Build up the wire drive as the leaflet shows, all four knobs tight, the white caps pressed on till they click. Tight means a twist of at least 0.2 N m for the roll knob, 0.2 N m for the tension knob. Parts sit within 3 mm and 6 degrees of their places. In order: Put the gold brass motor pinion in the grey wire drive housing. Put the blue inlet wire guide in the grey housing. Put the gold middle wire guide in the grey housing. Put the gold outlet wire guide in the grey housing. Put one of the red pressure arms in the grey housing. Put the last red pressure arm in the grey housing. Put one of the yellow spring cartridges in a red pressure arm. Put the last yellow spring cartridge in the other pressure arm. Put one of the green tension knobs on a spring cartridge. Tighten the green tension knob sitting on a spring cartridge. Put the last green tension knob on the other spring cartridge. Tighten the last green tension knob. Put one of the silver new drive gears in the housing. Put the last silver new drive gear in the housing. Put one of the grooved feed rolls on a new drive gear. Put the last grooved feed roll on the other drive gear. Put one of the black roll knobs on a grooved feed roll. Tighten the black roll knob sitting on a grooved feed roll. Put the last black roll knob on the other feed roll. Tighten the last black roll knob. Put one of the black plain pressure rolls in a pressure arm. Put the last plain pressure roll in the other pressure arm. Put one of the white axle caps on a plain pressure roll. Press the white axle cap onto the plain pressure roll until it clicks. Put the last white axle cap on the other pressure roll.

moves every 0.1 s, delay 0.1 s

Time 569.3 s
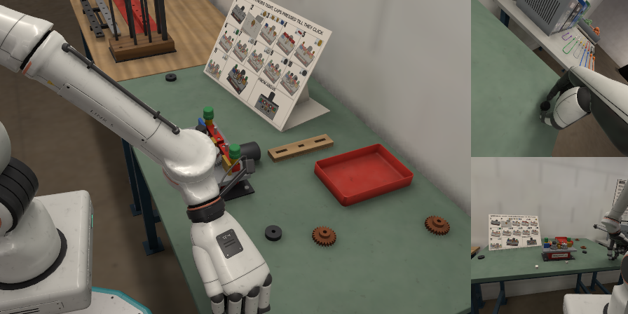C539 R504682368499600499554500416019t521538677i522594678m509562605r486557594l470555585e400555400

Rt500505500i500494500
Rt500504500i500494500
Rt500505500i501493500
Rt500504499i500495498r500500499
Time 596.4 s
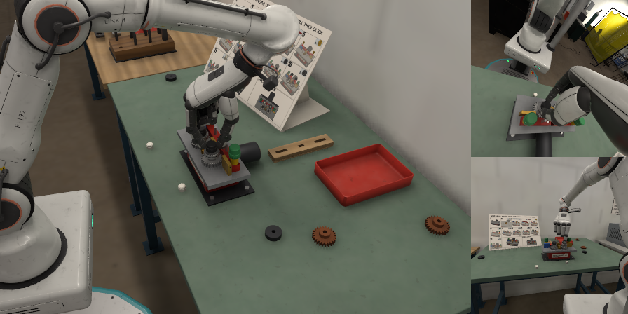C539 R487656456500600500400500503008t522546677i522587678m510564589r485561579l469560572e430566420

hold
R499499499
R499499499501499500500t502511497i501490497
Rt501505499i501495499
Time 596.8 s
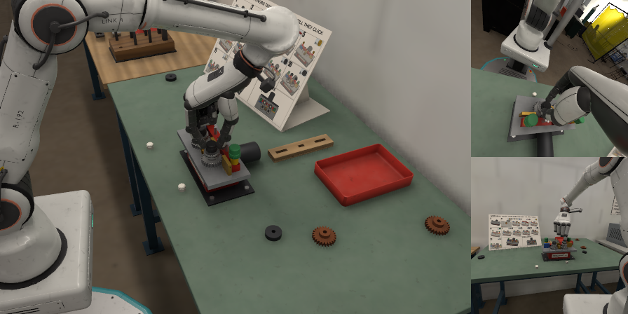C539 R487656456500600501400500505008t521546677i522586678m510564589r485561579l469560572e430565419

Rt500499500i500501500
Rt500499500
Rt500498500i500502500
Rt500498500
Rt500496500i499504500
Rt500495500i499505500m500499507r501497504l501498505
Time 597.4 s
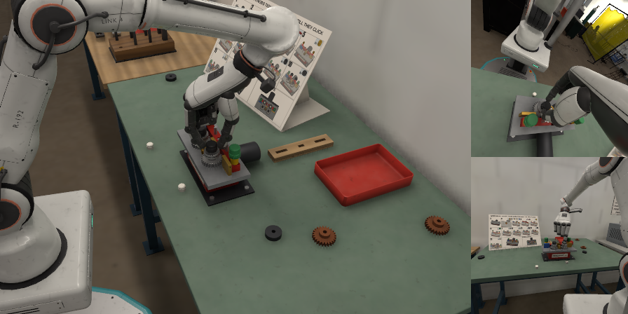C539 R487655456500600501400500504013t521542677i522589678m510564589r485561579l469560572e430565419

Rt500497500m500499506r500498505l500498504
Rm499499511r500497509l501497508
Rm499500506r500500506l500499505
Rm499501506r500499504l500501504
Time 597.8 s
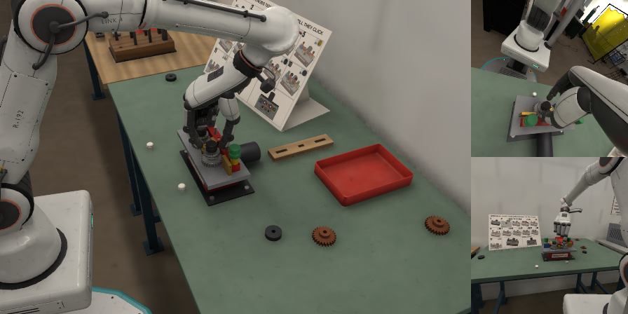C539 R487655456500600501400500504018t521538677i522594678m509562598r486558587l469557579e430565419

Rm500500503r500500503l501500502
R499497499500497500500m500500503r500500503l501500502
R499494499500492500500m500500503r500500503
R499493499500487500500m500500503r500500503l500499502
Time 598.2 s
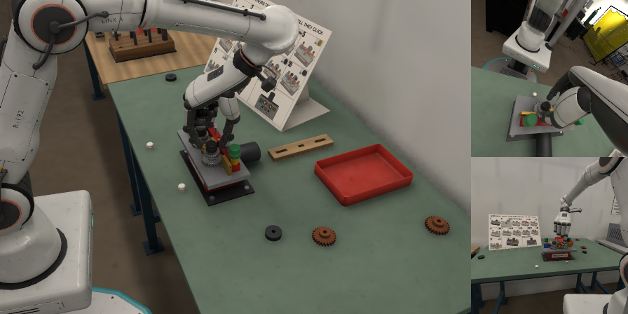C539 R487655456500600501400500500018t521538677i522595678m509562602r486558591l469557582e430565419

R499494499500483500500m500500503r500499502
R499496499500477500500
R499498499499470500500l501499501
R499499499499462500500l501500501
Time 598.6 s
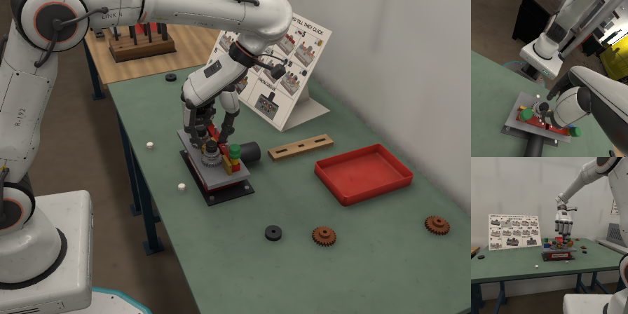C539 R487653455500600502404501470018t521538677i522595678m509562605r486557594l469556584e429566421

R499500500499455500500
R499499500499451499500
R499499499499450499500
R499499499499451499500
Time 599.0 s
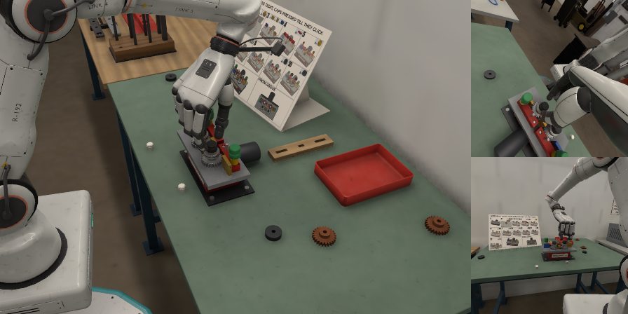C539 R487653455499600502445501416018t521538677i522595678m509562605r486557594l470556585e423564425

R498499499499451499500
R498498499499451499500
R499498499499450499500
R499498498500450499500
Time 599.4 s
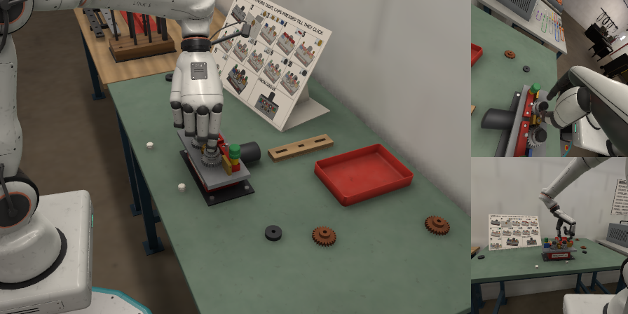C539 R487653455498600500517501401018t521538677i522595678m509562605r486557594l470556585e409558419

R499499498500451499500
R499499499500451499500
R499499499501451499500
R499498498502453499500
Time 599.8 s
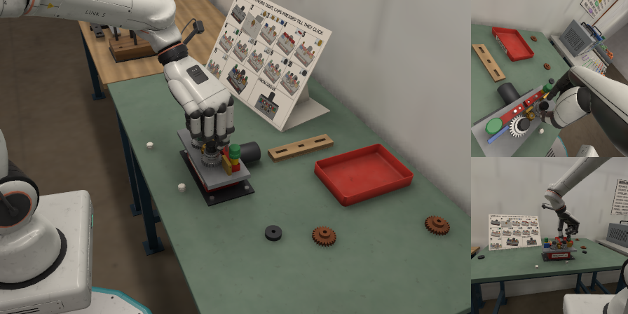C539 R488653455498600498580501440018t521538677i522595678m509562605r486557594l470556585e393554404

R499498498502457499500
R499499499501461499500
R499499499501468499500
R500499499502473499500
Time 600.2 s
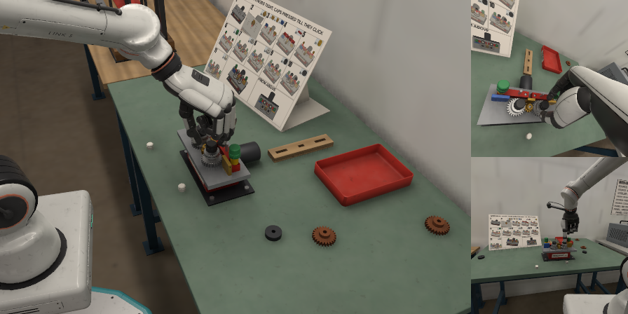C539 R487653456498600497600502499018t521538677i522595678m509562605r486557594l470556585e379556391

R500498499502476499500
R500498499502479499500
R500498499502480499500
R500499499502481500500
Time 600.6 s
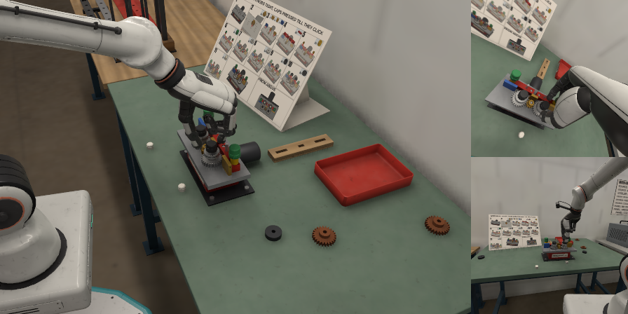C539 R487653456500600497594501534018t521538677i522595678m509562605r486557594l470556585e373557390

R500499499501482500500
R501499499501481500500
R501499499501481500500
R501500499502481500500
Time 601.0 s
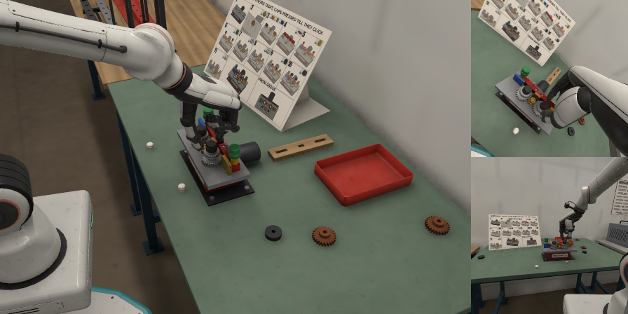C539 R487653456501600498580501560018t521538677i522595678m509562605r486557594l470556585e373556393

R500500500501479501500
R500499500501477501500
R501499500501475500500
R501500499501472501500
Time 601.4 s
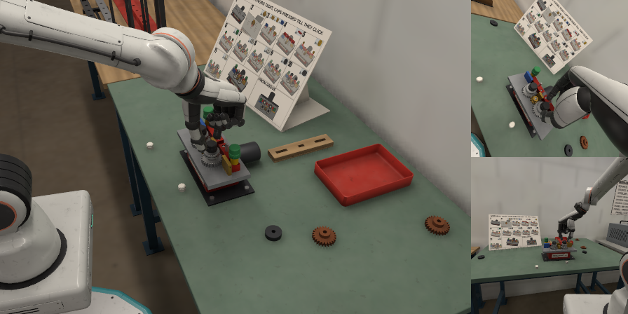C539 R487653456502600498556501583018t521538677i522594678m509562605r486557594l470556585e378555397

R500500499501469501500
R500500499501464501500
R500500499500460502500
R501500499500460502500
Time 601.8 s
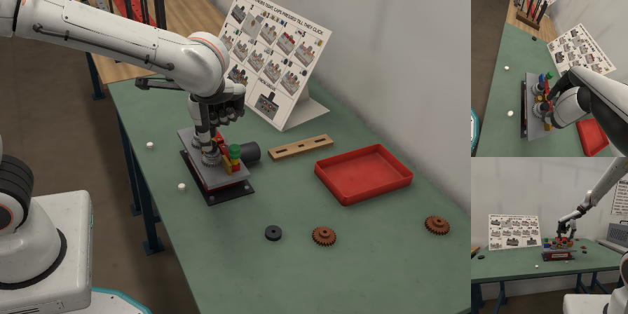C539 R487652456503600500508500600018t521538677i522594678m509562605r486557594l470556585e391554401

R501500500500463502500
R500503500500469502500
R500506500499476502500t501502499i500498499
R500507499499482502500
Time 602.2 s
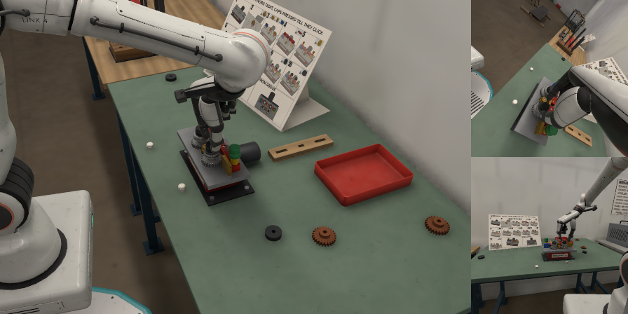C539 R487653456503600501457500590018t521538677i522594678m509562605r486557594l470556585e408556405

R500506500500486502500t500502500
R499504500500492501500
hold
R499500499
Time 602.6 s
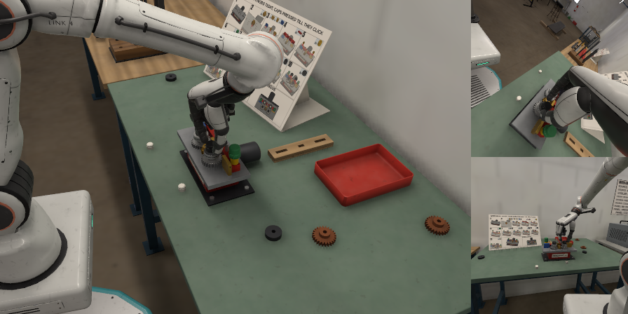C539 R486656456502600501442500581015t521541677i522593678m509562605r486557594l470556585e416558407

hold
Rt500501500i499502501
Rt500506500i500497501
Ri500496500
Rt500501500i500493500
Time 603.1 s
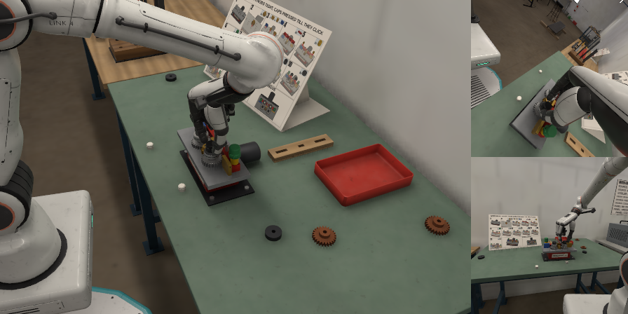C539 R486656456501600501442500582014t521542677i522594679m509562605r486557594l470556585e416558407

Rt500500499i500494500
Ri500494500
Rt500505499i500497499
Rt501510498i501495498m500500498r500500498l500500498
